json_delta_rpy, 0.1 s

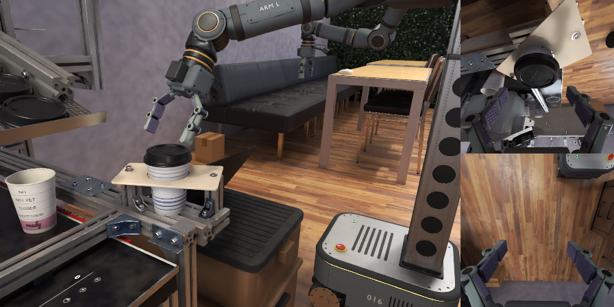R 503 -374 805, 0 0 -100, 0 100 0, 106. L 383 764 784, 11 51 -85, -98 21 0, 103. Camera -36 1218 957, 49 -81 -32, -85 -52 2

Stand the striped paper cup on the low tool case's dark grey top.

{"left": {"position": {"x": 0.2, "y": -0.1, "z": -0.4}, "grip": 1.00}}
